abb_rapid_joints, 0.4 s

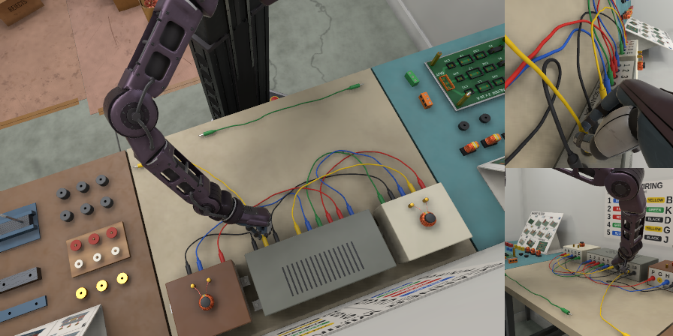R joints 24 72 -75 79 29 16 -14, 418 -408 40, 55 -27 -79, 44 90 0, 0, tips 14 31 103, 14 46 105, 5 37 53, -8 35 48, -18 34 44. Torso joints 790. Base. Camera 544 -514 965, -28 23 -93, 72 69 -5
MoveAbsJ [23.8,72.3,-74.6,78.6,29.3,15.8,-14.4], vmax, fine, tool0;
g_MoveTo 0.0;
Set_thumb [14.2,31.3,103.5];
Set_index [14.2,45.9,104.9];
Set_middle [5.0,36.9,53.4];
Set_ring [-8.0,34.8,47.7];
Set_little [-17.7,33.9,43.5];
Set_torso [790.3];
Set_base [0.0,0.0,0.0];

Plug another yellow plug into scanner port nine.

MoveAbsJ [22.4,72.4,-73.1,79.2,30.3,15.3,-15.9], vmax, fine, tool0;
Set_thumb [13.8,39.1,100.8];
Set_index [15.3,37.1,101.7];
Set_middle [5.0,36.9,53.2];
Set_ring [-8.1,34.9,47.4];
Set_little [-17.3,33.4,44.1];
